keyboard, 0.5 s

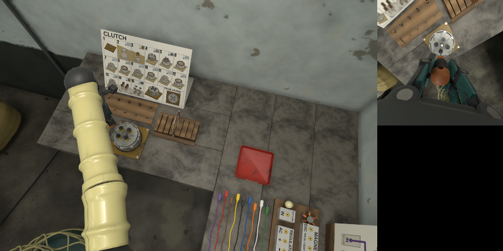R -306 802 384, -2 100 0, 42 1 -91, 31. Base. Camera 1071, 0 91 40, 100 0 0

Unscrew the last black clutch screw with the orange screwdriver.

> r9 w1 q39 x30
